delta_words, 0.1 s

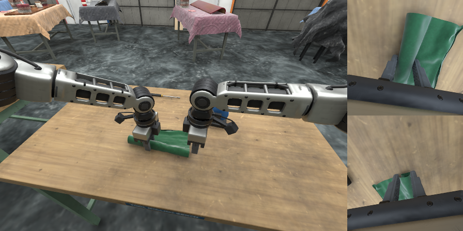R 73 409 291, 0 100 0, -25 0 -97, 24. L -91 461 341, 0 100 0, 25 0 97, 33. Base. Camera 1326, 0 68 73, 100 0 0

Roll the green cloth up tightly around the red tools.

L right 0 tipaway 0 close 4 B500500500
